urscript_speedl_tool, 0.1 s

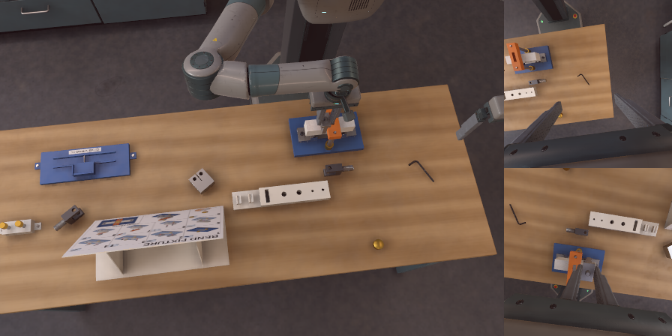R 222 1185 553, 0 100 0, -99 0 -12, 28. L 609 1037 450, 0 100 0, 99 0 12, 128. Base. Camera 1413, 0 95 32, 100 0 0

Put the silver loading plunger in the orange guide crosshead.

speedl(in_tool([-0.057, -0.059, 0.064, 0.00, 0.00, 0.00]), a=5) # right
rq_move(254) # right
speedl(in_tool([0.000, 0.003, 0.001, 0.00, 0.00, 0.00]), a=5) # left
rq_move(0) # left
set_base([0.000, 0.000, 0.00])
